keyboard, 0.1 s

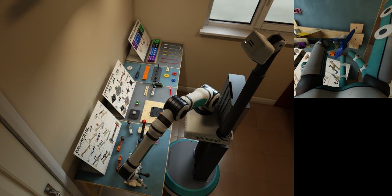R -74 1248 470, 7 94 34, -90 21 -39, 33, tips 0 -24 147, 113 -37 129, 14 19 147, -15 20 146, -113 -37 129. Base. Camera 1378, 1 76 65, 100 -1 0

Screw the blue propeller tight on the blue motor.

> k1 q9 l3
